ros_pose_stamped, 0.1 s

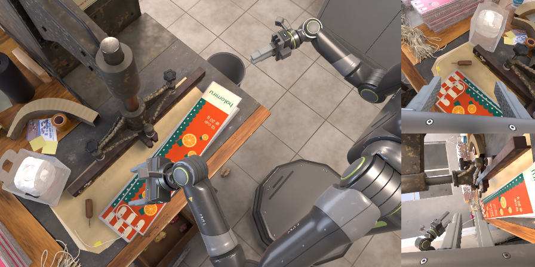R 538 -33 978, 36 92 -18, -7 -17 -98, 18. L 498 544 1042, 51 50 -70, 69 -72 0, 80. Camera 250 590 1970, 22 -28 -93, -74 -68 3
right_pose: {position: {x: 0.5381, y: -0.0331, z: 0.9778}, orientation: {x: -0.754, y: 0.142, z: -0.118, w: 0.630}}
right_gripper: {position: 0.0178}
left_pose: {position: {x: 0.4980, y: 0.5439, z: 1.0421}, orientation: {x: -0.855, y: -0.344, z: -0.359, w: 0.147}}
left_gripper: {position: 0.0800}

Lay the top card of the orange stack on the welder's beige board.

right_pose: {position: {x: 0.5374, y: -0.0334, z: 0.9583}, orientation: {x: -0.754, y: 0.142, z: -0.118, w: 0.630}}
left_pose: {position: {x: 0.4975, y: 0.5436, z: 1.0231}, orientation: {x: -0.855, y: -0.344, z: -0.359, w: 0.147}}
